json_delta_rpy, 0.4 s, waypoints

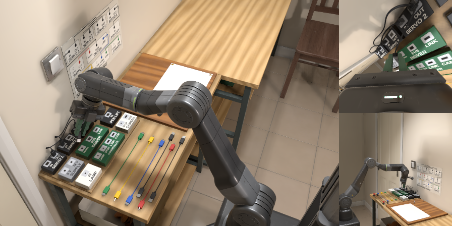R 717 7 95, 23 43 -87, -58 -65 -48, 14. Base. Camera 99 615 1045, 27 -63 -72, -91 -40 1

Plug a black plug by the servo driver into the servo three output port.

{"arm": {"position": {"x": 11.2, "y": 2.0, "z": 1.4}, "rotation": {"roll": -11.3, "pitch": -9.8, "yaw": 9.0}, "grip": 0.00}}
